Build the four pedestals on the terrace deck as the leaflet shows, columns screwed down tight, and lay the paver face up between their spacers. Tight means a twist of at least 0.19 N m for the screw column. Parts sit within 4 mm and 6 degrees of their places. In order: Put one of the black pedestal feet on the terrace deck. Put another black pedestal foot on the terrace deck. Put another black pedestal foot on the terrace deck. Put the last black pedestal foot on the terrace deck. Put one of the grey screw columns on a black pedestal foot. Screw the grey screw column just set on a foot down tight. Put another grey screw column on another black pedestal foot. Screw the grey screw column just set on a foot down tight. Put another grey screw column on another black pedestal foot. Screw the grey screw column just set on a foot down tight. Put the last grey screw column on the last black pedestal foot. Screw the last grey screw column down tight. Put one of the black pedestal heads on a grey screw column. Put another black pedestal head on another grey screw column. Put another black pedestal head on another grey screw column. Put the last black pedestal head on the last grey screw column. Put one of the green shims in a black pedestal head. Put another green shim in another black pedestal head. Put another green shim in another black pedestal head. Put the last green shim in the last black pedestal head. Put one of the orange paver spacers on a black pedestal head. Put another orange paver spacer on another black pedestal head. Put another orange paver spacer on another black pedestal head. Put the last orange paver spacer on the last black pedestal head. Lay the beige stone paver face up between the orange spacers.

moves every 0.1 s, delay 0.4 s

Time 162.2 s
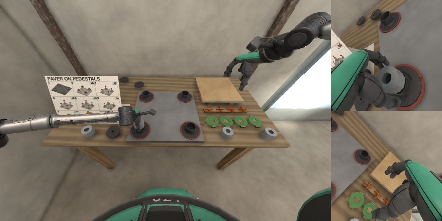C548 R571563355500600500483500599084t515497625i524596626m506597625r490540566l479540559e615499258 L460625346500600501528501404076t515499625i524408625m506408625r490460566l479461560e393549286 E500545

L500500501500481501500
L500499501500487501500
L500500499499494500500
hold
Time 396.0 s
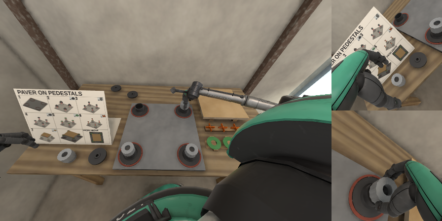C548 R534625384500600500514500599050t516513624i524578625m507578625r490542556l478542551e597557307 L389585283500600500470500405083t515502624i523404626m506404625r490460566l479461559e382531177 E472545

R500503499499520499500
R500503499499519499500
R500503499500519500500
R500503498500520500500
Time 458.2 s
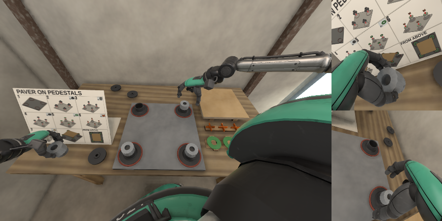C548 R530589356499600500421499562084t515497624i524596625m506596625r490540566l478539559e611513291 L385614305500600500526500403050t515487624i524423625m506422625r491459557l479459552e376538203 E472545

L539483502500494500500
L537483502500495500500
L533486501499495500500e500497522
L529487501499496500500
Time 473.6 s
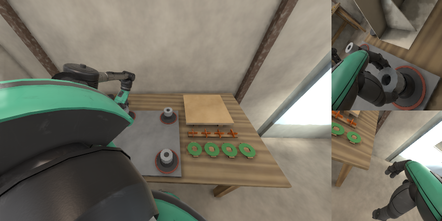C544 R624591239500600501536499593084t515497624i524596625m506596625r490540566l478539559e586515142 L422623393500600500555500584049t515487624i524423625m506422625r490457556l478458551e427541338 E545542

hold
L500502500500503500500
L500502500500506500500
L500502501500510499500
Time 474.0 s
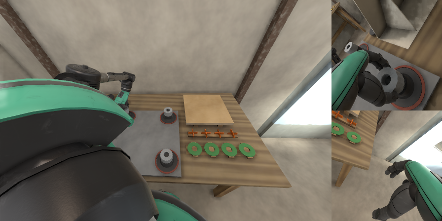C544 R624592239500600501536499593084t515497624i524596625m506596625r490540566l478539559e586515143 L422624393500600500555500584049t515487624i524423625m506422625r490457556l478458551e428542339 E545542

L500502501500513499500
L500502501500516500500
L500502501500518500500
L500502501500519500500
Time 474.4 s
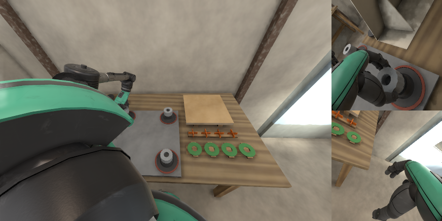C544 R624592239500600501536499593084t515497624i524596625m506596625r490540566l478539559e586515143 L422624393500600500559500580049t515487624i524423625m506422625r490457556l478458551e427541339 E545542

L500502501500519500500
L500502502500519500500
L500502502500520500500
L501502502500520500500
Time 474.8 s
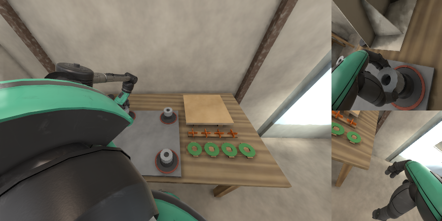C544 R624592239500600501536499593084t515497624i524596625m506596625r490540566l478539559e586515143 L422624393500600500577500564049t515487624i524423625m506422625r490457556l478458551e424539337 E545542

L501502501500519500500
L501502501500519499500
L501502501500519499500
L501502501500519500500
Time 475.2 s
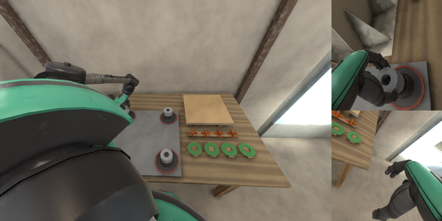C544 R624592239500600501536499593084t515497624i524596625m506596625r490540566l478539559e586515143 L422624394500600500591500540049t515487624i524423625m506422625r490457556l478458551e419538335 E545542

L501502501500520500500
L501502501500520500500e488499490
L501502501500519500500
L501502502500519500500
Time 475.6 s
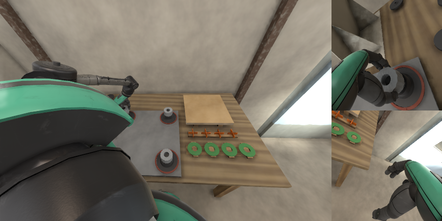C544 R624591239500600501536499593084t515497624i524596625m506596625r490540566l478539559e586515143 L422625394500600500599500514049t515487624i524423625m506422625r490457556l478458551e415536331 E545542

L501502502500519499500
L501502501500519499500e489498489
L502502501500520500500
L502502501500520500500
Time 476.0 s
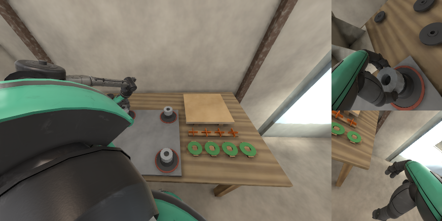C544 R624590239500600501536499593084t515497624i524596625m506596625r490540566l478539559e586514143 L422623394499600500599501486049t515487624i524423625m506422625r490457556l478458551e410533327 E545542

L502502501500519499500t504466491i497517496m501517495
L502502501500519499500e491497489
L502502501500520500500
L503502501501520500500
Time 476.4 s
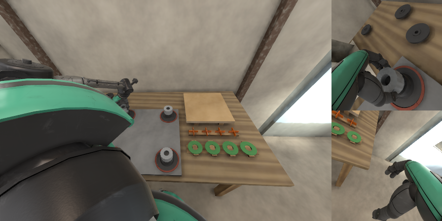C544 R623589239500600501536499593084t515497624i524596625m506596625r490540566l478539559e585513142 L422622393499600500591501460049t514487624i524423625m505422625r490457556l478458551e405530323 E545542

L502502501500519499500
L502502501500519499500e492498489
L503502501500520499500
L503502501500520499500
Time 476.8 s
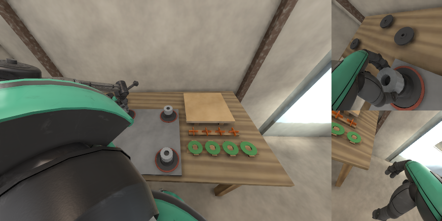C544 R623588239500600501536499593084t515497624i524596625m506596625r490540566l478539559e585513142 L422622393499600500577500436049t514487624i523423625m506422625r490457556l478458551e401528318 E545542

L502503500500519500500
L503502500500519500500
L503502500500519500500
L503502500500520499500
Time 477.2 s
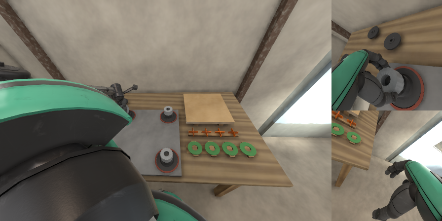C544 R624590239500600501536499593084t515497624i524596625m506596625r490540566l478539559e585513142 L422623394500600500556500417049t514487624i523424625m506422625r490457556l478458551e398528314 E545542

L502502500500520499500
L503502500500518499500
L503502501500515499500
L503502501500511499500
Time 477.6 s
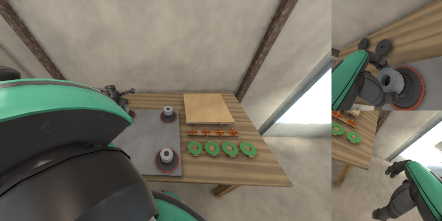C544 R624590239500600501536499593084t515497624i524596625m506596625r490540566l478539559e585513142 L423623393499600500532500405049t514487624i522424625m506422625r490457556l478458551e396526310 E545542

L502502500500508500500e498501499
L502502500500505500500
hold
Lt504465492i498515498m501516496
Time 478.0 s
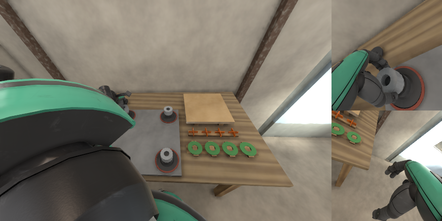C544 R624590239500600501536499593084t515497624i524596625m506596625r490540566l478539559e585513142 L423623393500600500509500400049t514488624i522424625m506423625r490457556l478458551e396523309 E545542

hold
Lt503473495i499512498m501512497
L503501501t501491499i500504499m500504499
Lt500501500i500500499m499500500
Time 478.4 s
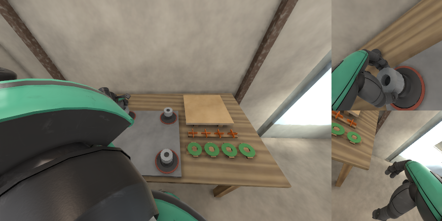C544 R624592239500600501536499593084t515497624i524596625m506596625r490540566l478539559e587515143 L423625394500600500503500400049t515488624i522424625m506423625r490457556l478458551e396525309 E545542

Lt500501500i500499500m500499500
L502500500t500501500i500498500m500498500
L500499499t501501500i500497500m501498500
L498499498t501504500i500494500m500494500r500501501l500501501
L497499498t501509500i500489500m500489500r500501502l500502504
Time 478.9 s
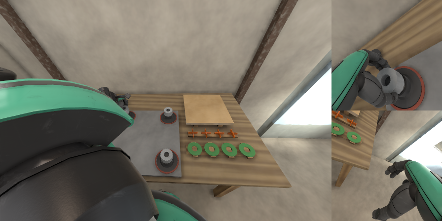C544 R624591239500600501536499593084t515497624i524596625m506596625r490540566l478539559e586515143 L423625394500600500503500400052t514489624i523423625m505422625r490457556l478458551e395525308 E545542

L497499498i501488500m500489500r500502506l500501503
L498499499t500505500r500501504l501501505
Lt500501500
Lr500502503l501501504
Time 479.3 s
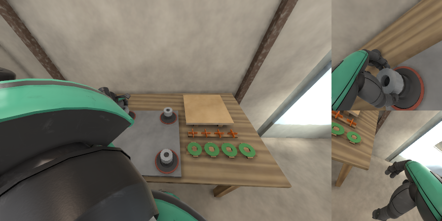C544 R624591239500600501536499593084t515497624i524596625m506596625r490540566l478539559e586515142 L423625393500600500503500400058t514492624i523420625m506419625r490457556l478459551e395525308 E545542

Lr500502503
L499500499500499500500t500499500r500501503l500500502
L499500499500496500500
L500499500500492500500r500499501
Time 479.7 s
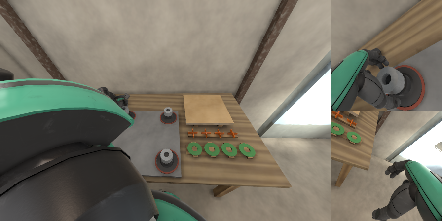C544 R624591239500600501536499593084t515497624i524596625m506596625r490540566l478539559e586515143 L423625393500600500503500400077t515500624i524408625m506408625r490459561l479460557e395524307 E545542

L501499501500486500500r500499501
L501500500500479500500r500499501
L501500500500474500500r500500501
L500500500500471500500
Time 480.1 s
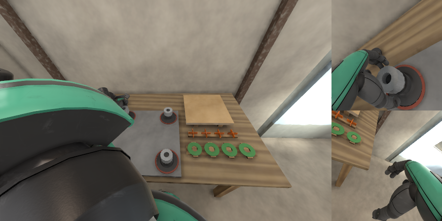C544 R624591239500600501536499593084t515497624i524596625m506596625r490540566l478539559e586515143 L422625393500600500505500400076t515499624i524408625m506408625r490461564l479461559e395525307 E545542

L500500500500470500500
L501500500500470500500
L500500500499469501500
L500500500499469501500e512510518
